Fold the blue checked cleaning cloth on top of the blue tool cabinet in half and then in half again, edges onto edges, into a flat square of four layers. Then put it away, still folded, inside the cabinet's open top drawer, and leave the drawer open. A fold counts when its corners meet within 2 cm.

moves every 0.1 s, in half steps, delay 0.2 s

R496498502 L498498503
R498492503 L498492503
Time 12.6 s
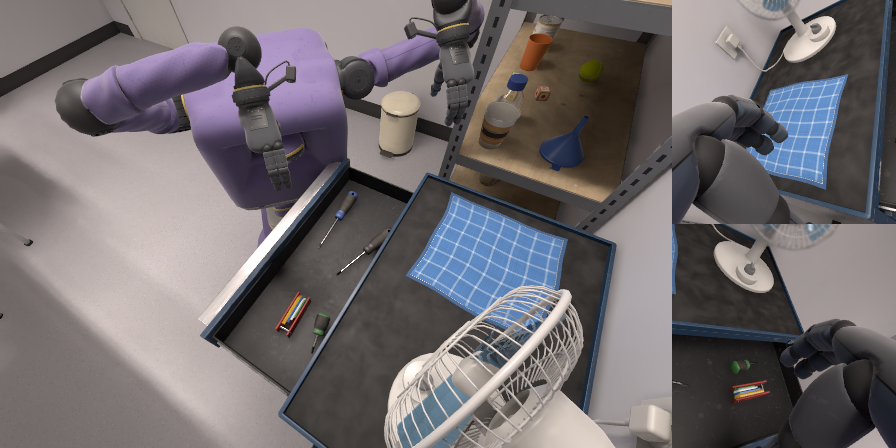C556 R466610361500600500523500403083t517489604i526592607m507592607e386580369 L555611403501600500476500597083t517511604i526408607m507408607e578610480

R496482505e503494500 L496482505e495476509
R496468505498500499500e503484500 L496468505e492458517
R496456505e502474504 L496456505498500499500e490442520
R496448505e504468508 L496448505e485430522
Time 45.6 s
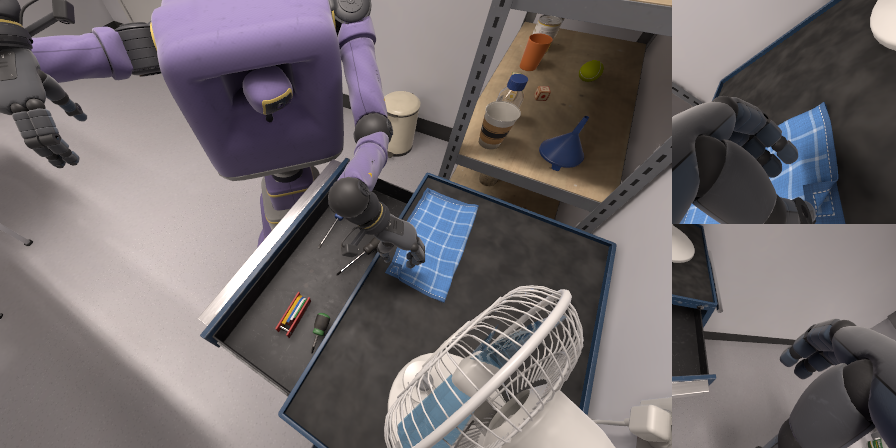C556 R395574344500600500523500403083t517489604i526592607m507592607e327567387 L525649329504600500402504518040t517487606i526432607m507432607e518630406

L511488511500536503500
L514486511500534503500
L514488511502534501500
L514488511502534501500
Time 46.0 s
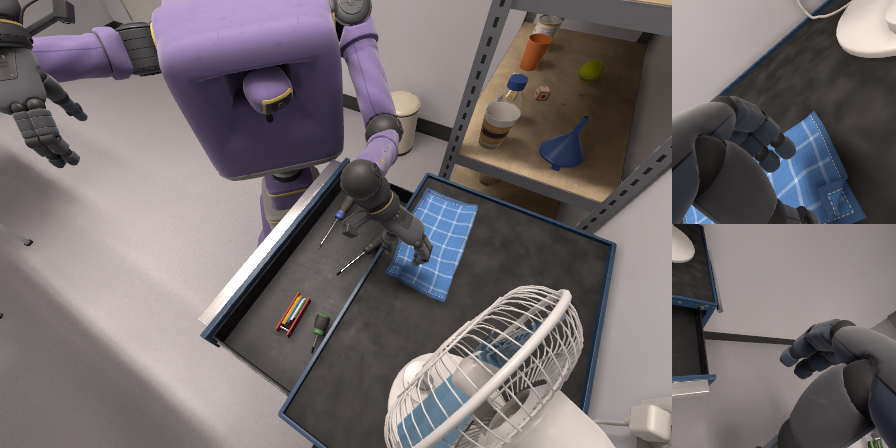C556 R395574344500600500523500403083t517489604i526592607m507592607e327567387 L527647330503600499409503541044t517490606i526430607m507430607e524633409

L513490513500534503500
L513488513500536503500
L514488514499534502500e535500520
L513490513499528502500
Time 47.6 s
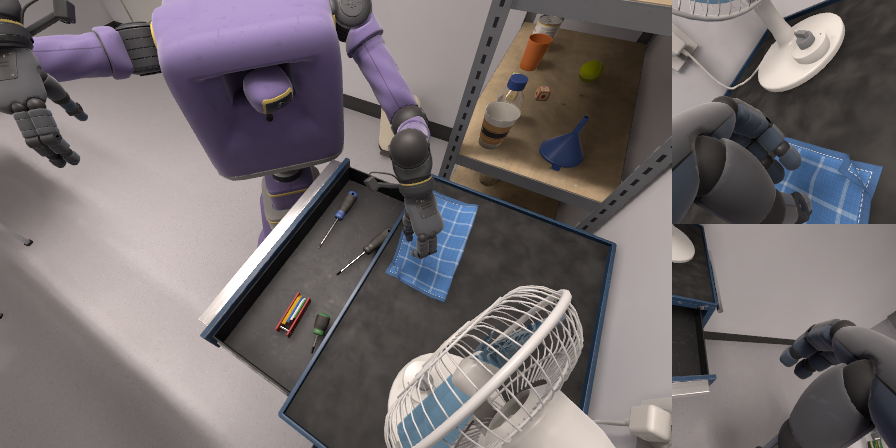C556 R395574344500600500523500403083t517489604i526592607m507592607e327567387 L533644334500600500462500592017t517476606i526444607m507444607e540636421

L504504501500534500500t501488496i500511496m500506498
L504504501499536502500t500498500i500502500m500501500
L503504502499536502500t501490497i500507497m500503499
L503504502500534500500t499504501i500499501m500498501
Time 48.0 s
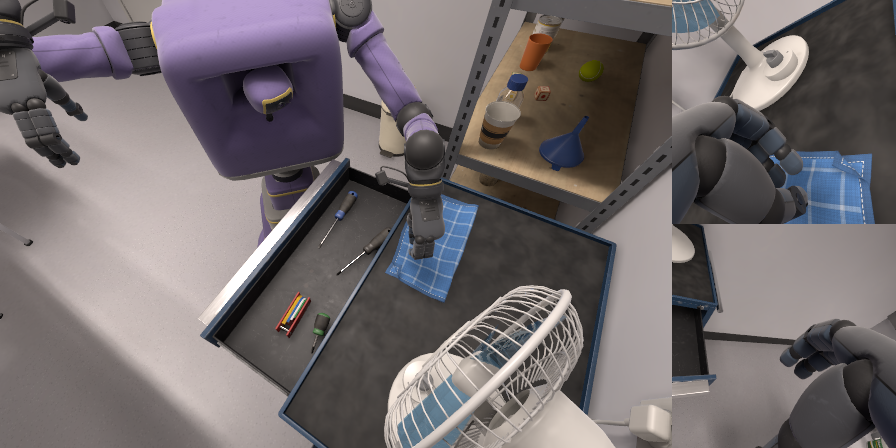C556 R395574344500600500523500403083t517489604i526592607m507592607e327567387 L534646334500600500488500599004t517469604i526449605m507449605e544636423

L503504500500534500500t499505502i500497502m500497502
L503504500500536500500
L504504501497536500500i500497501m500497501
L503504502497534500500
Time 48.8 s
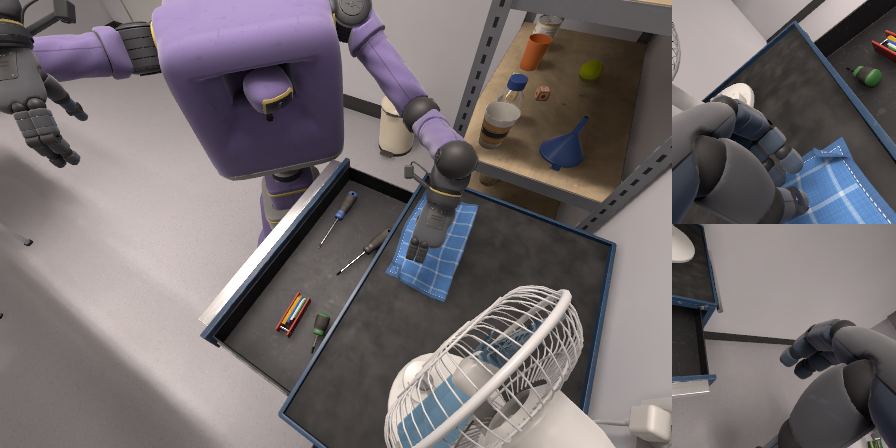C556 R395574344500600500523500403083t517489604i526592607m507592607e327567387 L536649333500600500540500591012t516474606i526446607m507446607e547632423

L502504501500534500500
L502504501498534499500
L500506503498532499500
L502518501500522500500
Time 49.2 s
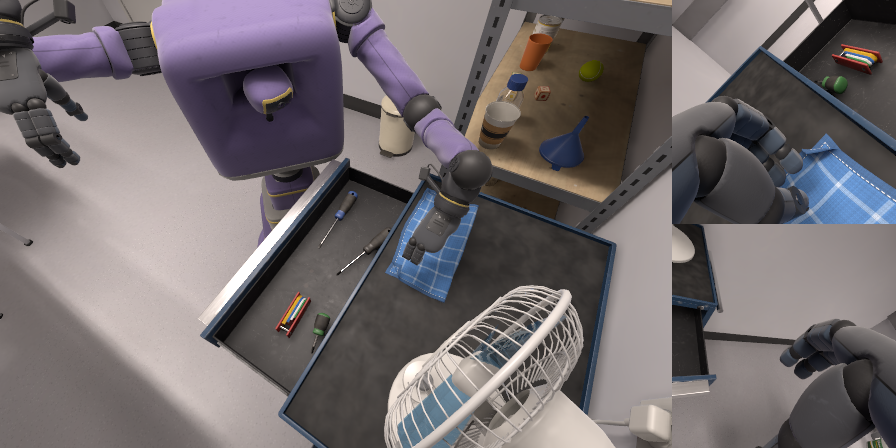C556 R395574344500600500523500403083t517489604i526592607m507592607e327567387 L536651333500600500563500577012t516474606i526446607m507446607e547628419

L503530502500510500500
L499536502500504500500
L494534501
L484520498
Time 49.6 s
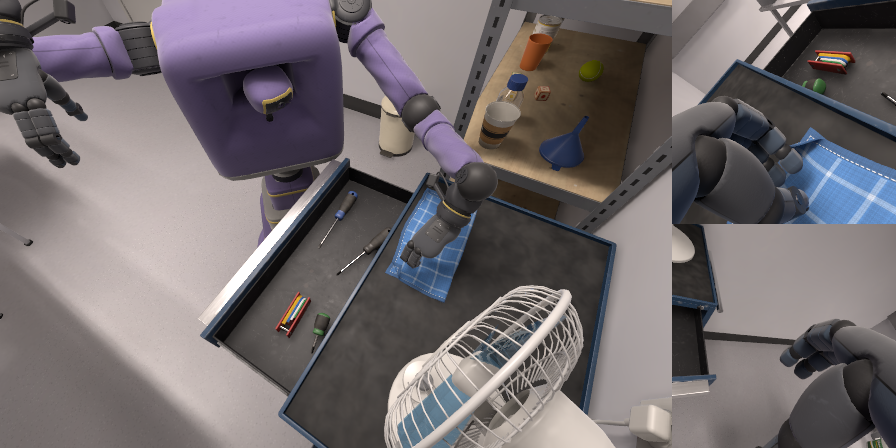C556 R395574344500600500523500403083t517489604i526592607m507592607e327567387 L536657332500600500574500567012t516474606i526446607m507446607e545627417

L474506497
L470498496
L470498496
L468498495
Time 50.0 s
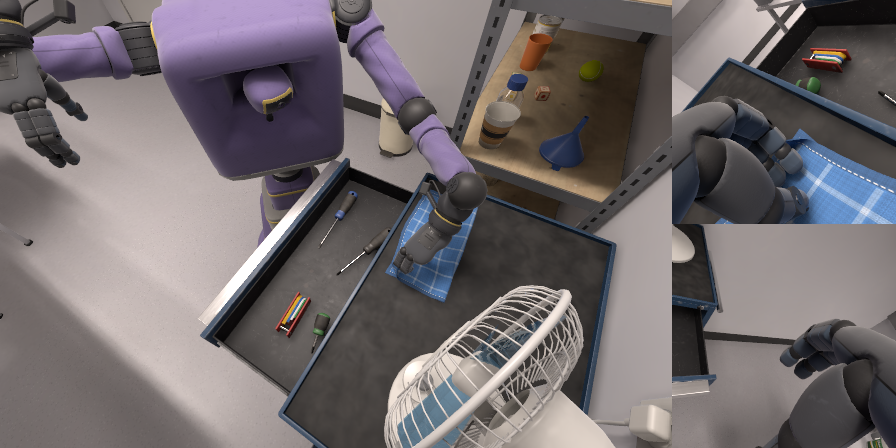C556 R395574344500600500523500403083t517489604i526592607m507592607e327567387 L532660331500600500574500567012t516474606i526446607m507446607e543628417

L468498495
L471498495
L477498497t500505500i500495500m500495500
L486500499t500516500i500484500m500485500
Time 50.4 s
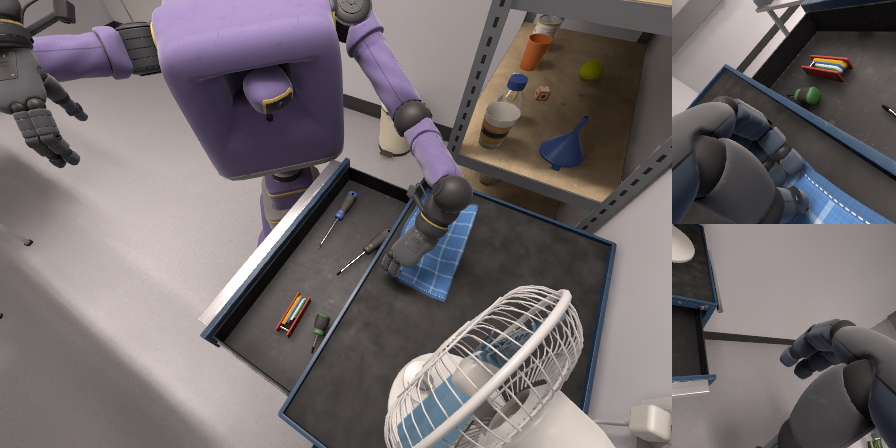C556 R395574344500600500523500403083t517489604i526592607m507592607e327567387 L526660330500600500574500567012t516474606i526446607m507446607e541629416

Lm500485500
L500482503
L502464501
L510458497500492500500
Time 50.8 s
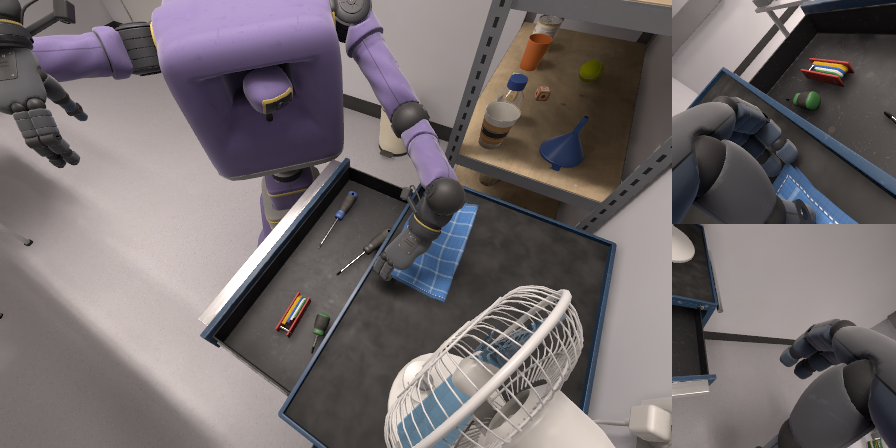C556 R395574344500600500523500403083t517489604i526592607m507592607e327567387 L523661329500600500574500567039t516487606i526433607m507433607e539630415

L520462490500484500500
L532466482500476500500
L541470477500470500500
L539476477500470500500
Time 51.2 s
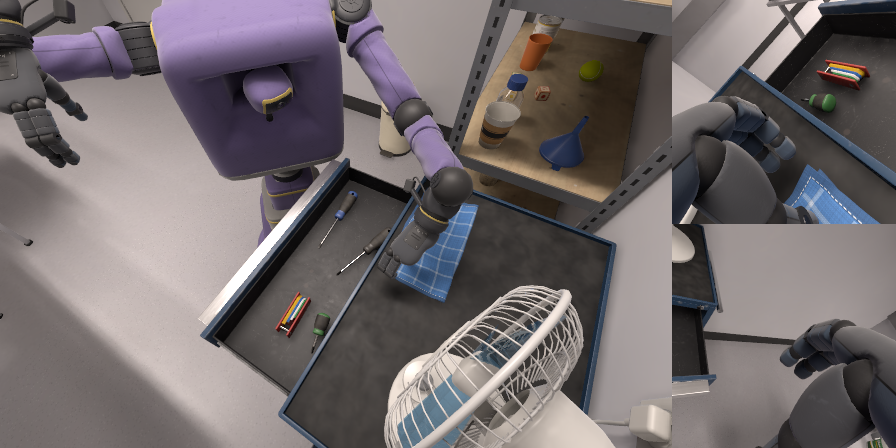C556 R395574344500600500523500403083t517489604i526592607m507592607e327567387 L526653327500600500568500573044t516489606i526430607m507430607e540627414

L531482484500476500500
L516490492
hold
hold
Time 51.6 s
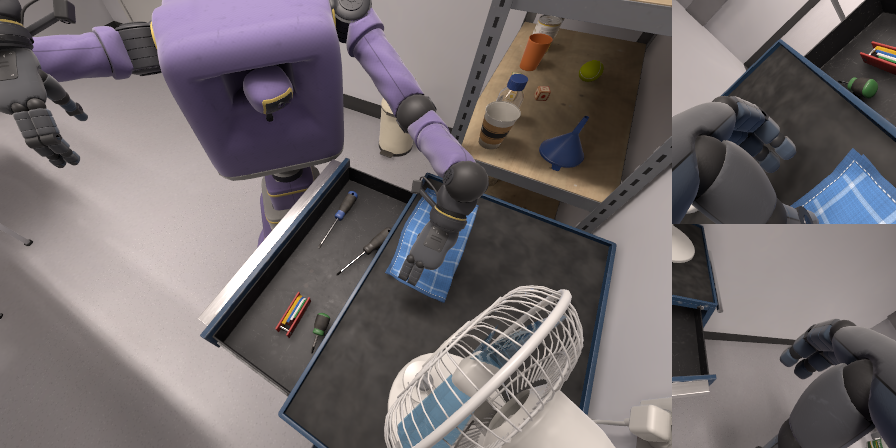C556 R395574344500600500523500403083t517489604i526592607m507592607e327567387 L534649322500600501553500585044t516490606i526430607m507430607e541622412

hold
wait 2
L499496502497500500500
L498492499
L501486496497500498500e488498493
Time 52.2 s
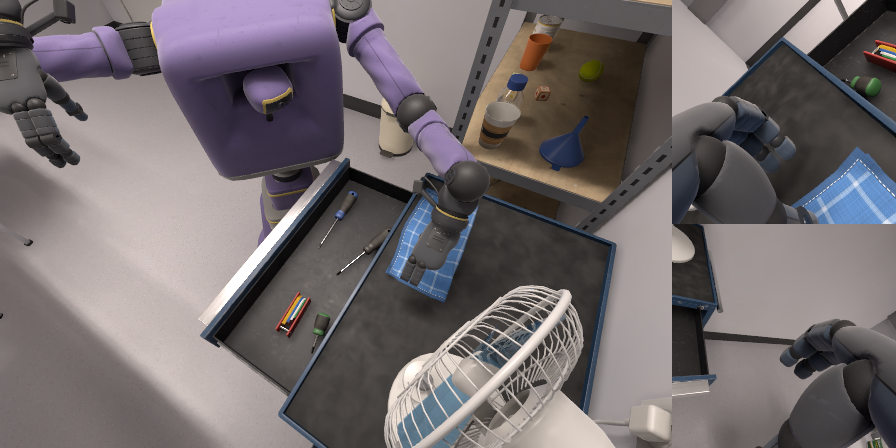C556 R395574344500600500523500403083t517489604i526592607m507592607e327567387 L533648322500600500553500585044t516490606i526430607m507430607e541622412

L501482493495500496500e479502488
L501484493492500497500e473506486
L501484493492500497500e468506485
L504488495e462504483
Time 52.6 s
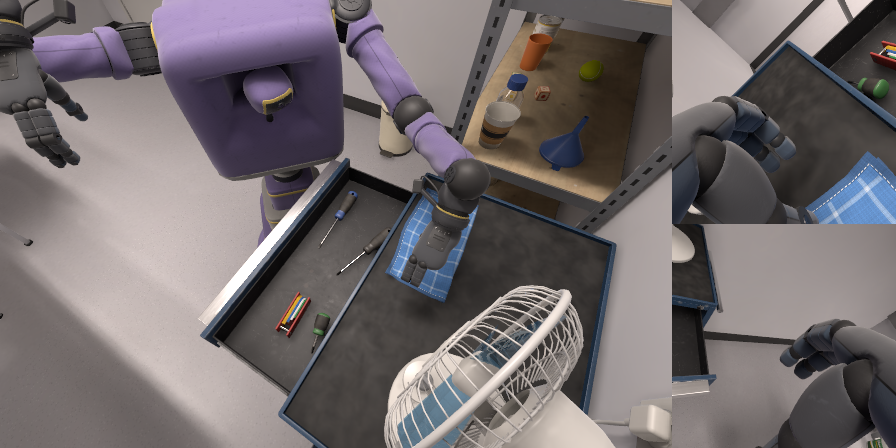C556 R395574344500600500523500403083t517489604i526592607m507592607e327567387 L534646320501600497553502585044t516490606i526430607m507430607e539623410

L504496498497500498500e461504482
L503502502e461506485
L502508507500498500500e461508487
L501516508504498501500e464504487
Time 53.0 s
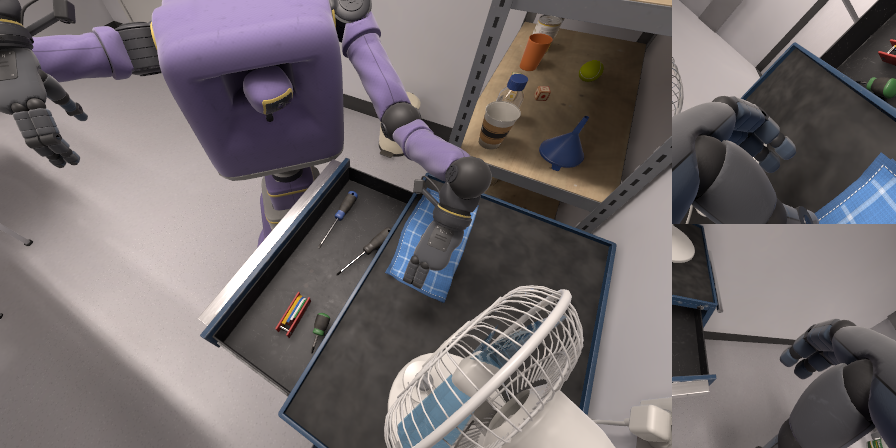C556 R395574344500600500523500403083t517489604i526592607m507592607e327567387 L534645319503600494553504585044t516490606i526430607m507430607e532624408

L499520512506500502500e466500488
L497520513506500502500e472500491
L497518513506500502500e479502494
L497512510504500501500e485500493
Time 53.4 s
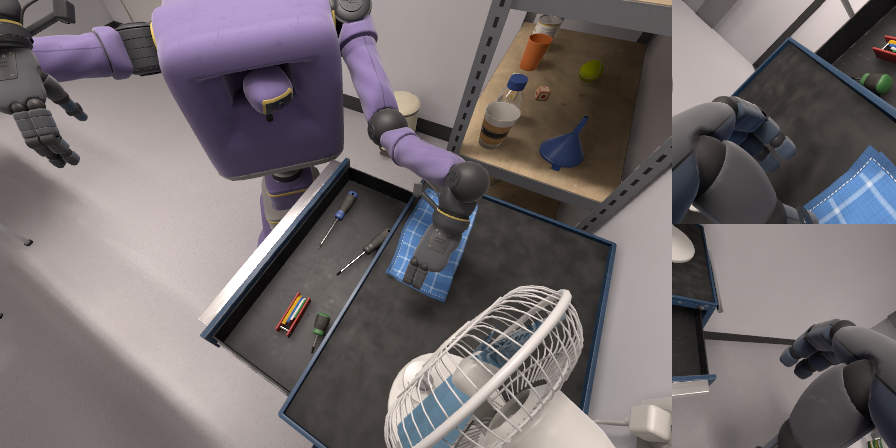C556 R395574344500600500523500403083t517489604i526592607m507592607e327567387 L534650321501600498553502585044t516490606i526430607m507430607e523627405

L498506506e491498495
hold
hold
L501500506
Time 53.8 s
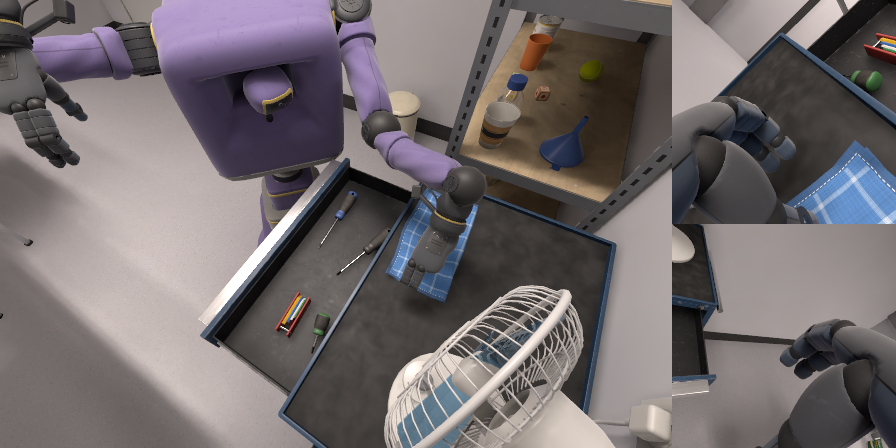C556 R395574344500600500523500403083t517489604i526592607m507592607e327567387 L534652322500600500553500585044t516490606i526430607m507430607e520627405

L501510506502498501500
L501524506
L502534504
L500536503
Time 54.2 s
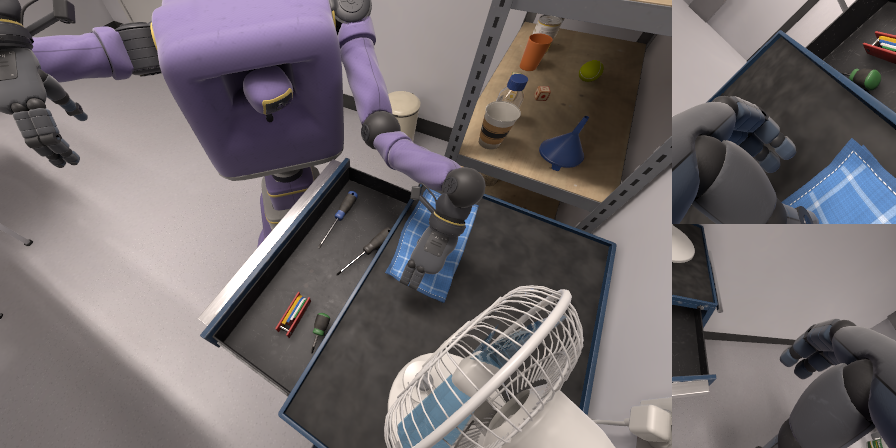C556 R395574344500600500523500403083t517489604i526592607m507592607e327567387 L533654322500600500552500585044t516490606i526430607m507430607e520628405

L500532503
L500528503
L499516504
hold
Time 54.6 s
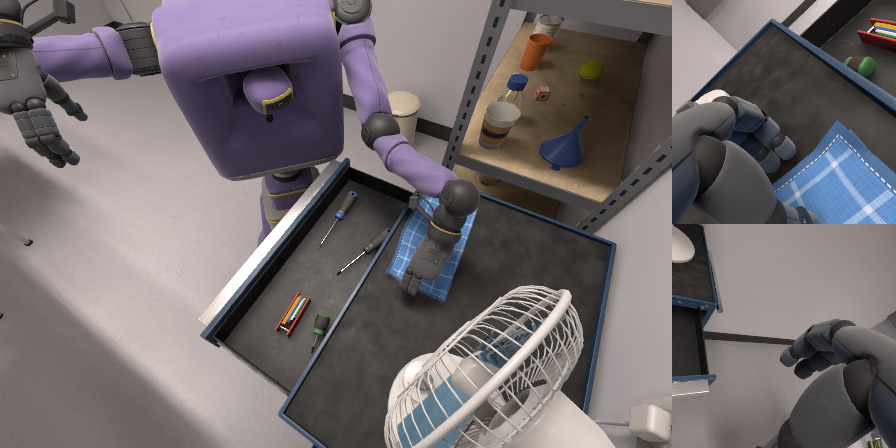C556 R395574344500600500523500403083t517489604i526592607m507592607e327567387 L534662322500600501552500585044t516490606i526430607m507430607e520630406

Lt501500500
hold
Lt501494500i500505500m500505500
L502506507
L503508510i500505500m500505500
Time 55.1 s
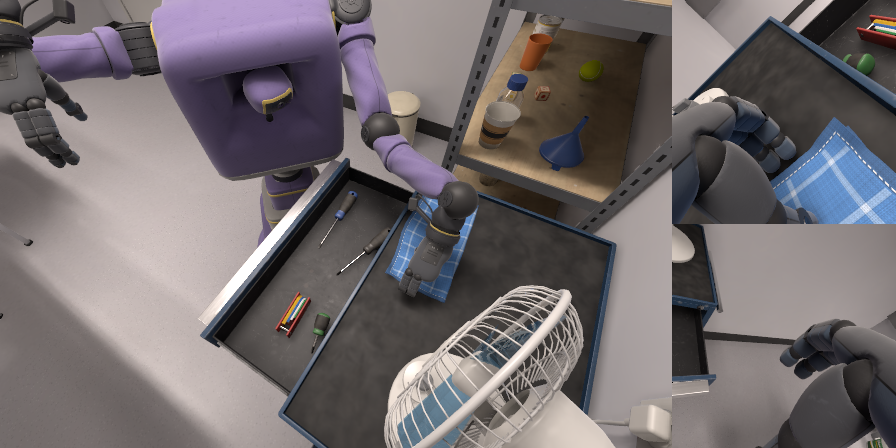C556 R395574344500600500523500403083t517489604i526592607m507592607e327567387 L533662322500600501552499585044t516490606i526430607m507430607e520630406

L503508510i500505500m500505500
L503508510t500495500i500505500m500505500
L503508510i500505500m500505500
L503508510t501496500i500505500m500505500
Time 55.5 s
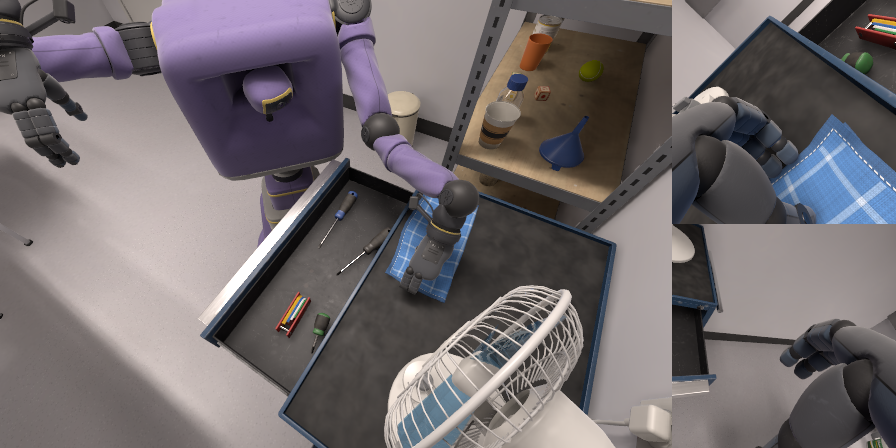C556 R395574344500600500523500403083t517489604i526592607m507592607e327567387 L534662323500600501552499585033t516486606i526437607m507437607e520631407

L503508510t501496500i500505500m500505500
L504508511t501496500i500505500m500505500
L504508511t500496500i500505500m500505500
L503508510t500496500i500505500m500505500
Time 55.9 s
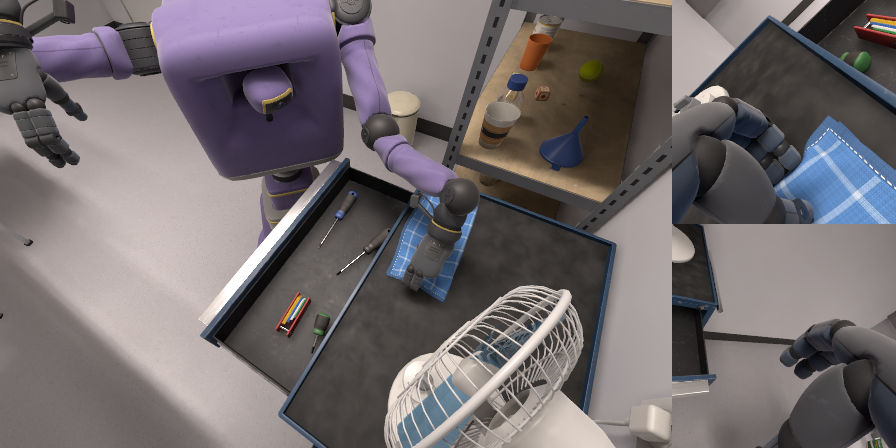C556 R395574344500600500523500403083t517489604i526592607m507592607e327567387 L535662324500600500552499586023t516481605i526443607m507443607e520632407

L503508510i500505500m500505500
L504508511t500497501i500504500m500504500
L504508511t500497501
L504508511t500497501
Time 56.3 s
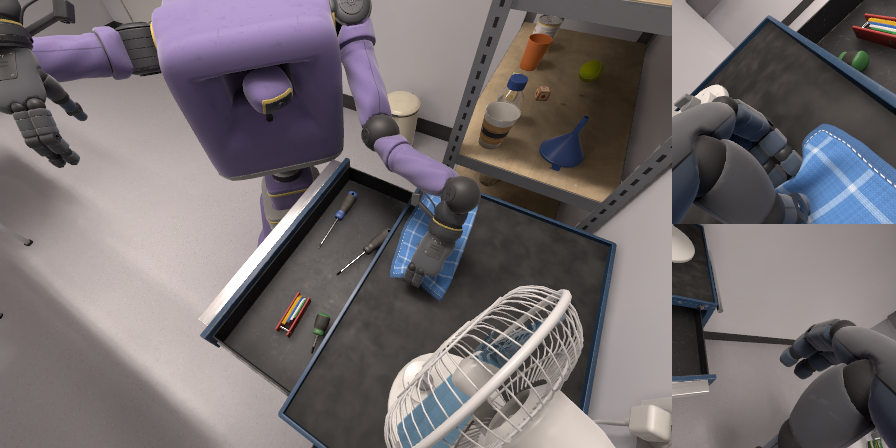C556 R395574344500600500523500403083t517489604i526592607m507592607e327567387 L536662326500600500552500586011t516476605i526449607m507449607e521633408

L504508511t500496500
L504508511t500496500
Lt501491497i500508497m500505498
L502506507t502483493i500514493m500508496
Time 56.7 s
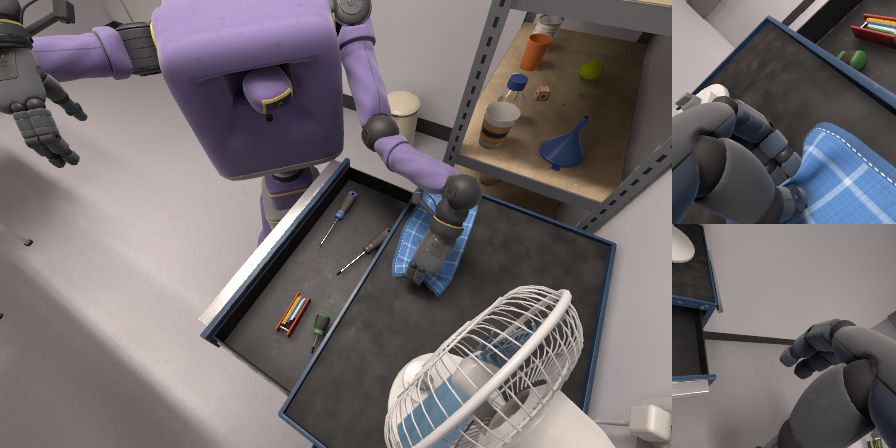C556 R395574344500600500523500403083t517489604i526592607m507592607e327567387 L536662327500600500552500586006t516471605i526450607m507450607e521634409

L503494510498500499500t503481492i500515492m500509496
L504480514495500496500t502486495i500511495m500506498e512512514
L508462519492500494500t501488496i500510496m500504499e522516520
L510450523489502494500t501489496i500509496e525514520
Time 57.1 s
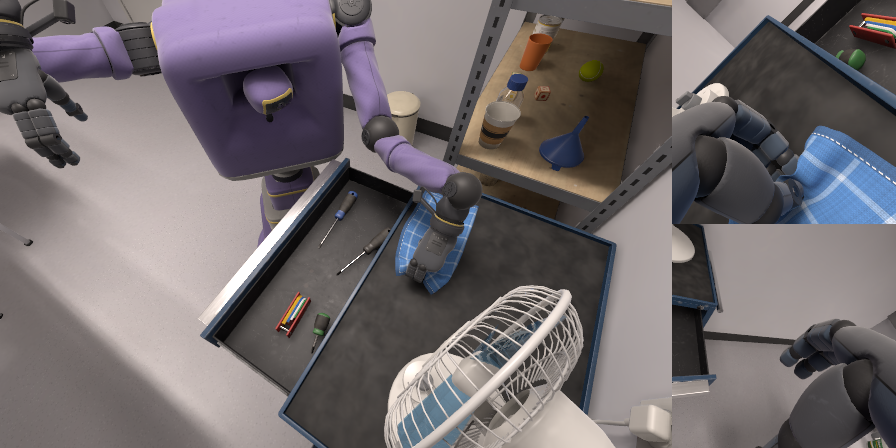C556 R395574343500600500523500403083t517489604i526592607m507592607e327567387 L537661328501600499552500586000t517466604i526454605m507454605e521636411

L509448525489502494500t501492497i500507497e525510517
L510450523492500494500t501495498i500506498m500503499e526506515
L508458519494500495500t500497500i500504499m500502500e524502511
L506468515495502496500t500498500i500503499m500501500e518500509
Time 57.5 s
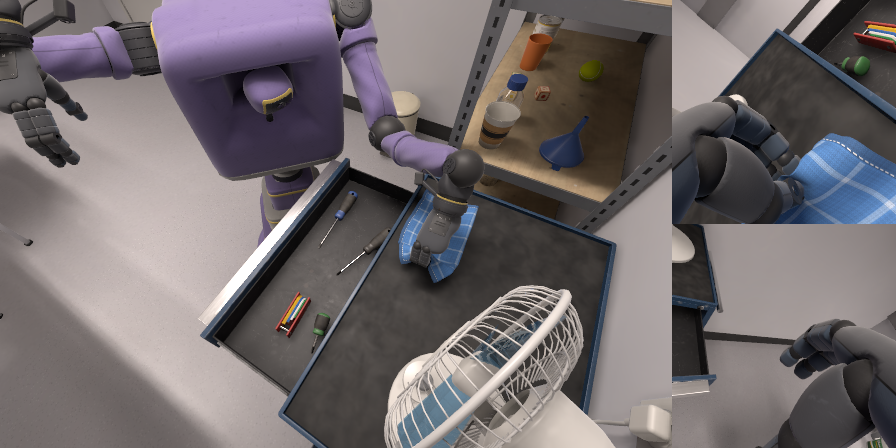C556 R395574344500600500523500403083t517489604i526592607m507592607e327567387 L539651332506599492552504585000t517467604i526454606m507454606e527639415

L503484510497502498500t500499500i500502499e509498505
L502494504e504498501
Li500501500
Lt500499500
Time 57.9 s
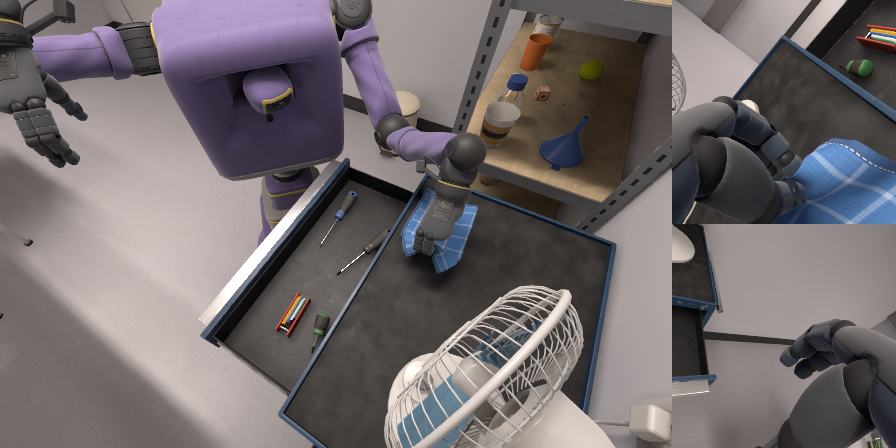C556 R395573344500600500523500403083t517489604i526592607m507592607e327567387 L540647334508599489553505585000t517468605i526454606m507454606e529639416

Lt500500501
hold
L501494508498500499500
L504486524495500496500t500499499m500501500e518510519
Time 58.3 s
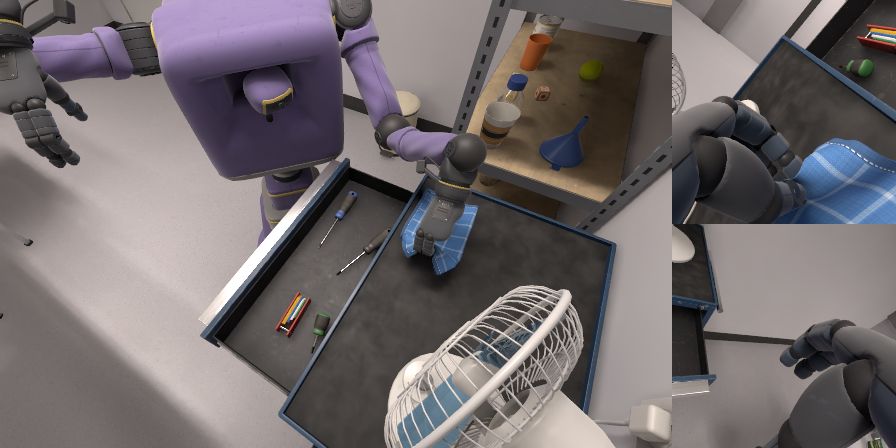C556 R395574344500600500523500403083t517489604i526592607m507592607e327567387 L540647334508599489553505585000t517469606i526455606m507455606e529639416

L509480540492500494500i500502500e527518534
L514474557491500493500
L518476565489502491500
L521484570489502491500i500501500
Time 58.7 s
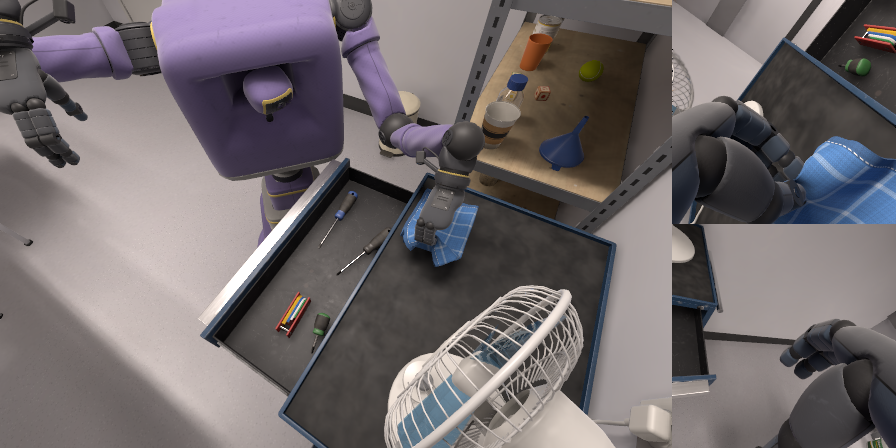C556 R395574344500600500523500403083t517489604i526592607m507592607e327567387 L542644339512598485553507585000t517469605i526455607m507455607e532642421

L527496569488502493500
L531508568489502494500
L532518563492502497500
L531524558492502497500
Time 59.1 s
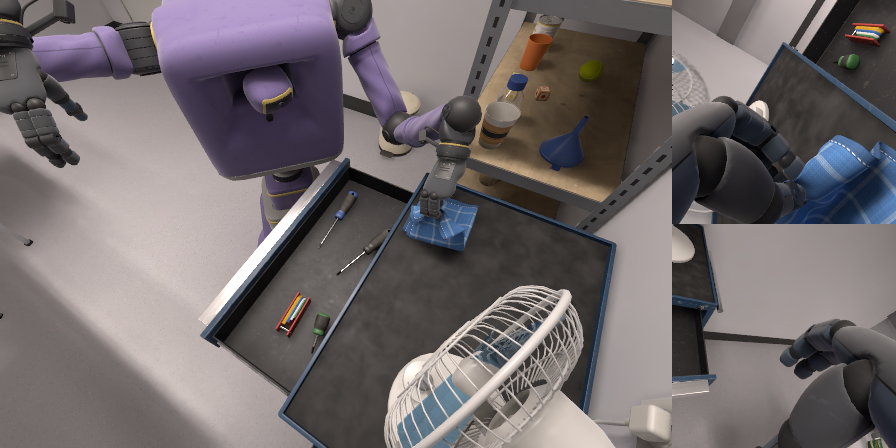C556 R395574344500600500523500403083t517489604i526592607m507592607e327567387 L547642354517595476554511583000t517469605i526455607m507455607e536649432

L527528549
L522528540497500498500
L516526531
L514528524
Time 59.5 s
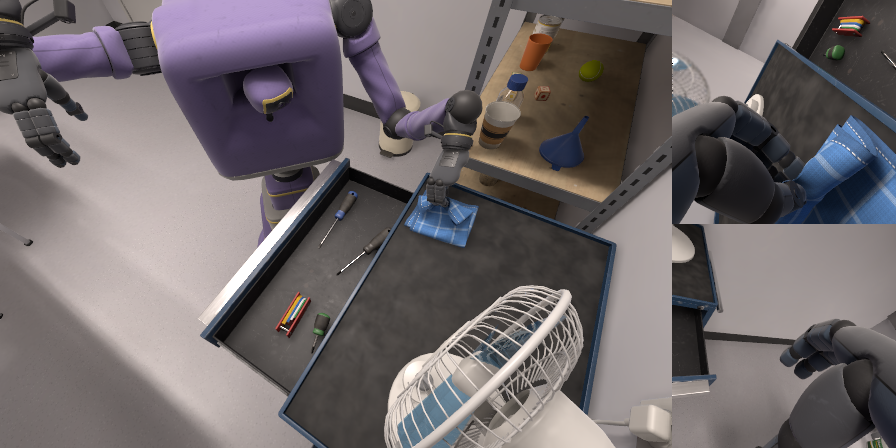C556 R395574344500600500523500403083t517489604i526592607m507592607e327567387 L554648365519594471555514582000t517469605i526455607m507455607e537655444

L512530520e490512520
L511528519
L506520515t500499500i500499500
Lt500503500i500495500m500495500
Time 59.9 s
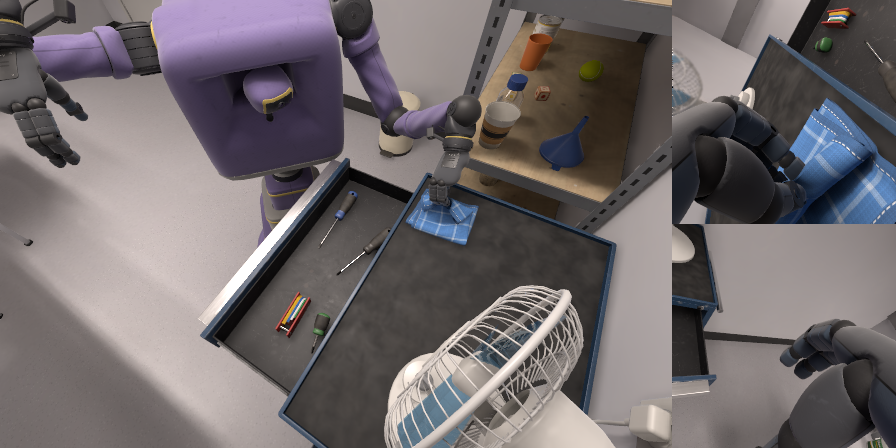C556 R395574344500600500523500403083t517489604i526592607m507592607e327567387 L557655370519594471555514582000t517469605i526455607m507455607e536658451

L500500503t500507500i500489500m500489500
Lt500508500i500488500m500488500
L500498503
hold
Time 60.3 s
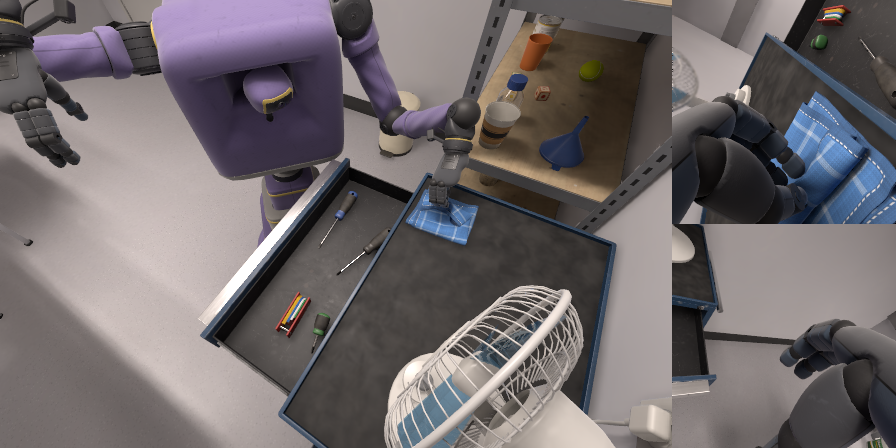C556 R395574344500600500523500403083t517489604i526592607m507592607e327567387 L557657371519594471555514582009t517473605i526449607m507449607e535659453

hold
hold
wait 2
L499500502505496497500
L500500503513490493500
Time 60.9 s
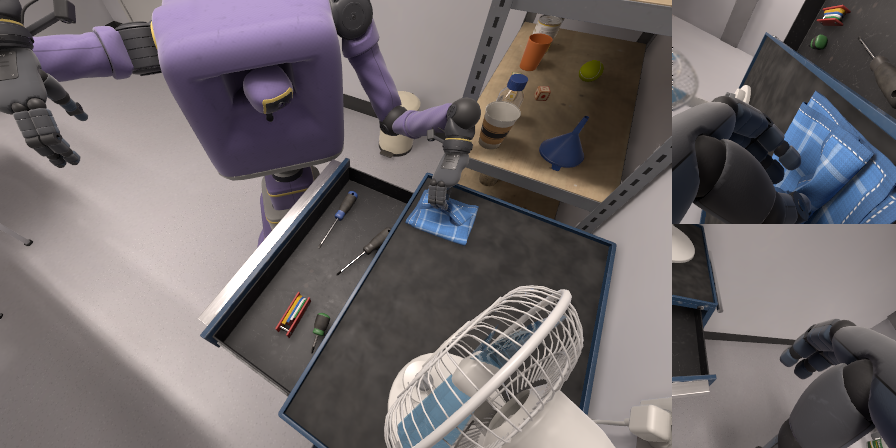C556 R395574344500600500523500403083t517489604i526592607m507592607e327567387 L558657371519594471555514582020t517477605i526442607m507442607e535659453

L504500508519484489500
L506500512521478489500
L510498520523476490500
L515496527522474492500
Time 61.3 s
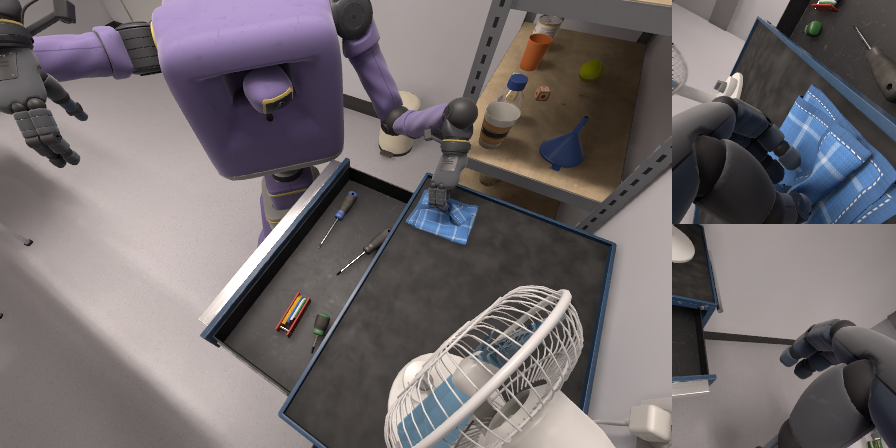C556 R395574344500600500523500403083t517489604i526592607m507592607e327567387 L558657372526595481550504587020t517477605i526442607m507442607e537658452

L518496529520474490500
L518496529520474490500
L516496528519474492500
L516498525518476494500
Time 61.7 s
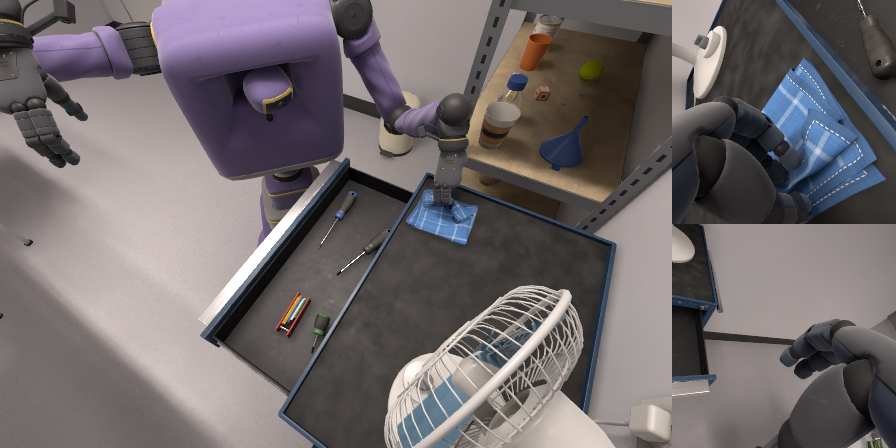C556 R395574344500600500523500403083t517489604i526592607m507592607e327567387 L561657377534594502532486594020t517477605i526442607m507442607e539656451

L512504517514484496500
L505506509507492498500
L499492502
L495474493t500506500i500494500m500494500
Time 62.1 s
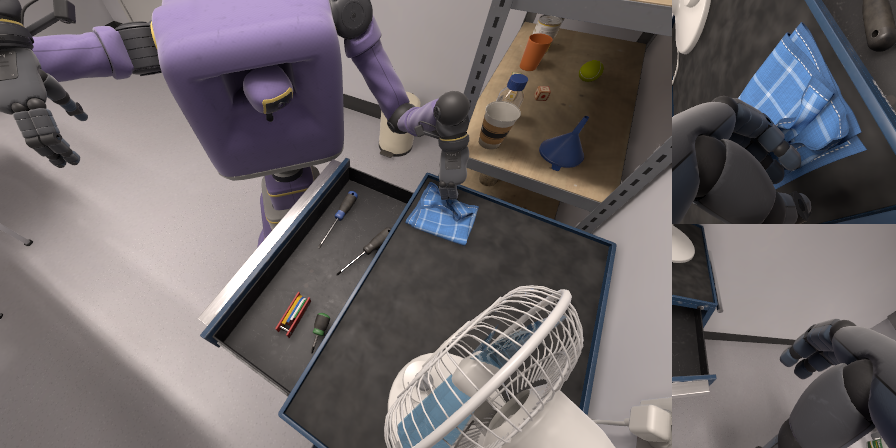C556 R395574344500600500523500403083t517489604i526592607m507592607e327567387 L565658383537591521514472595020t517477605i526442607m507442607e541655451

L491462483495504503500t500513500i500487500m500487500e499490466
L485462473491508508500
L479466458483514515500
L477470449476516517500
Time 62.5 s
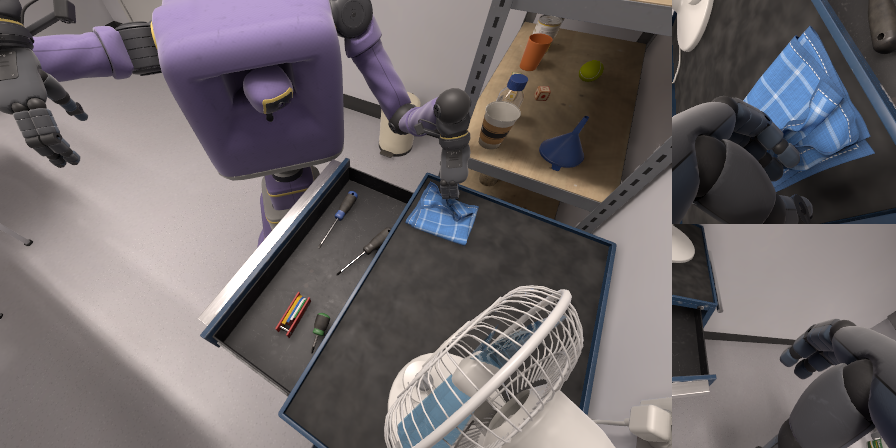C556 R395574344500600500523500403083t517489604i526592607m507592607e327567387 L564653381536591520515473595030t517482606i526437607m507437607e541654447

L476474446475518519500
L477476449475518519500
L480478454479516517500
L484482465484512513500
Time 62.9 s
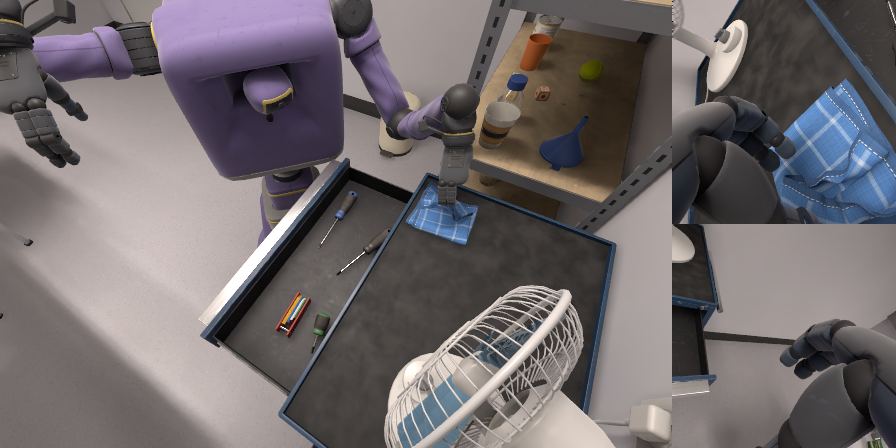C556 R395574344500600500523500403083t517489604i526592607m507592607e327567387 L558647368524597500530493595045t517490605i526429607m507429607e538651438

L492488481489506507500
hold
hold
hold
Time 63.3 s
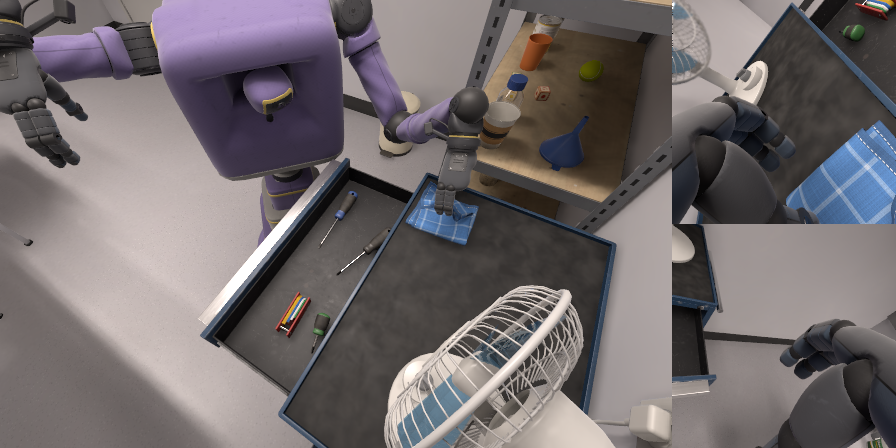C556 R395574344500600500523500403083t517489604i526592607m507592607e327567387 L555644361516598489537505593045t517490605i526429607m507429607e537650435

L492504504502490504500t500493500i500506500m500506500
L485508506502478507500t500487500i500512500m500512500
L481510505503472510500t500487500i500512500m500512500
L478512505503468510500t500489500i500512500m500512500
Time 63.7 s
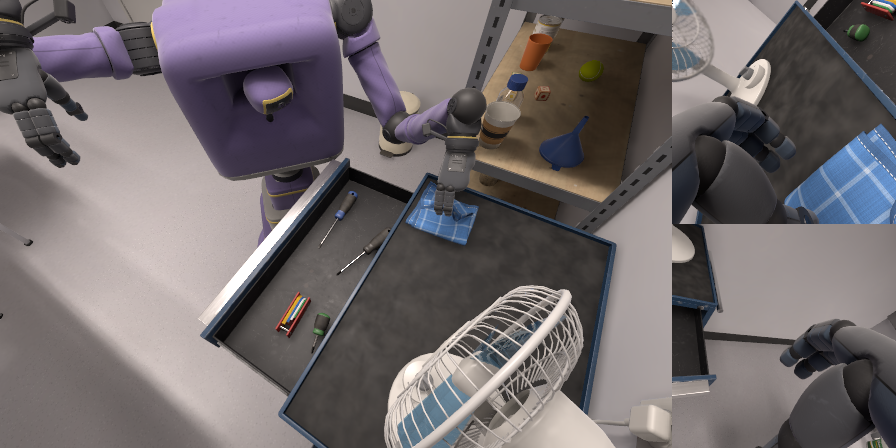C556 R395574344500600500523500403083t517489604i526592607m507592607e327567387 L554645361515598490532505595040t517488605i526432607m507432607e536651435

L477512507503464510500t500498500i500506500m500506500
L477512507503464510500t500498500i500504500m500504500e484512513
L477514507504466511500t500498500e500510520
L479514507504466511500t500501500e499508517
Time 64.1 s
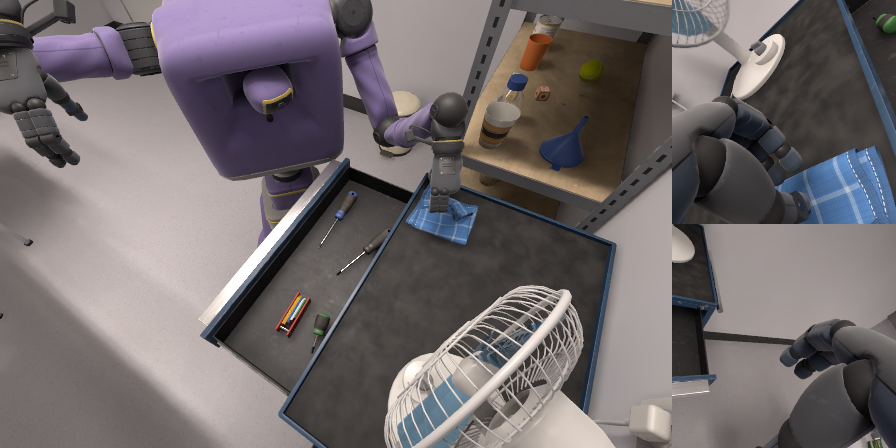C556 R395574344500600500523500403083t517489604i526592607m507592607e327567387 L549648362510599495507504600016t517477606i526445607m507445607e530655436

L481514505501466511500t500495499i500504498m500502499e488510509
L482514506501466511500t500499500i500501500m500501500e488510509
L482520506504474508500t500495499i500503499m500502499e497508513
L488524506502484504500t500499500i500499500m500499500e498508516
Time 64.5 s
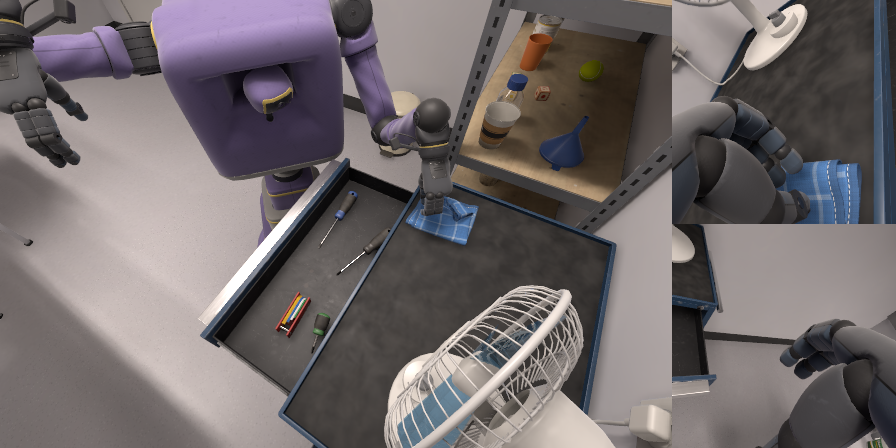C556 R395574344500600500523500403083t517489604i526592607m507592607e327567387 L545651363503600499481502598012t517475605i526447606m507447606e529657440

L495528509500492503500
L503526515
L510514520
L515504527
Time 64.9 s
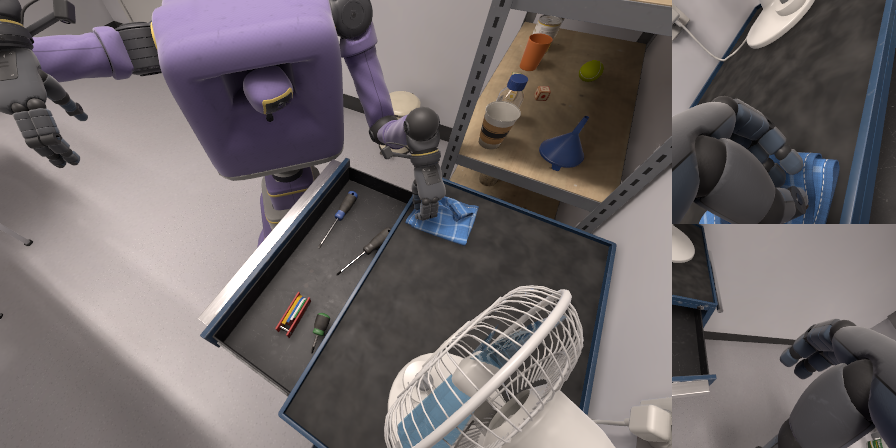C556 R395574344500600500523500403083t517489604i526592607m507592607e327567387 L543657365499600501470499595011t517473605i526447606m507447606e527659443

L515500530
L514498531
L514498531
L516496531
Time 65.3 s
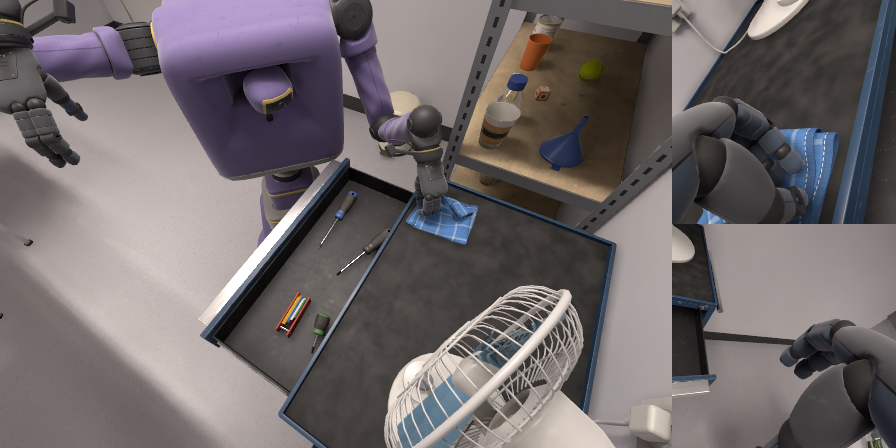C556 R395574344500600500523500403083t517489604i526592607m507592607e327567387 L545659370499600500470500595011t517473605i526446606m507446606e528661448

L515496530
L515498530
L514498531
L515498532
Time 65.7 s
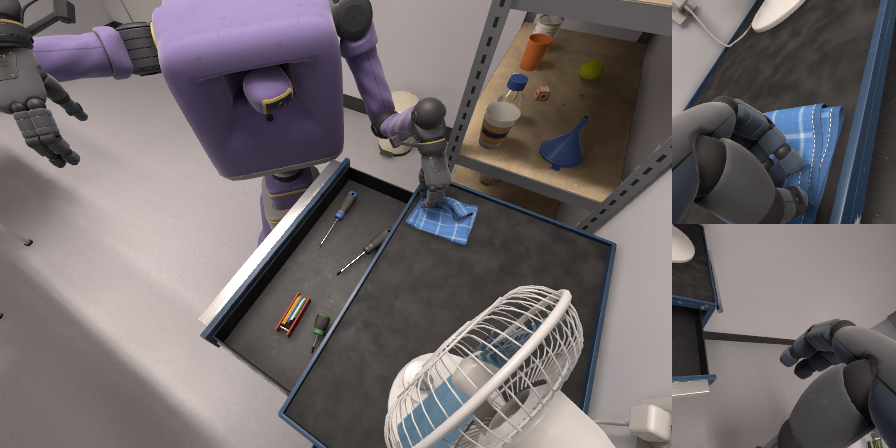C556 R395574344500600500523500403083t517489604i526592607m507592607e327567387 L549659376499600500470499595011t517473605i526446606m507446606e529662453

L515498530
L513498528
L511500524
L510502520
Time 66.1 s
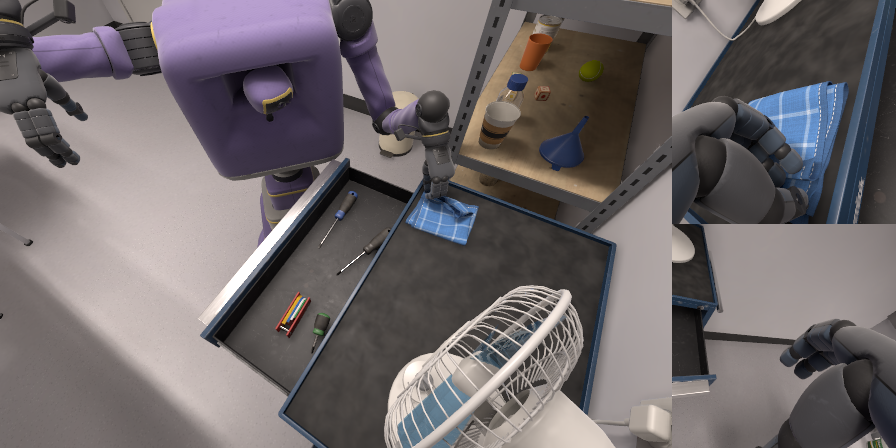C556 R395574344500600500523500403083t517489604i526592607m507592607e327567387 L552659382499600500470499595011t517473605i526446606m507446606e530662458

L506496512
L502486504
L500470500
L501458496
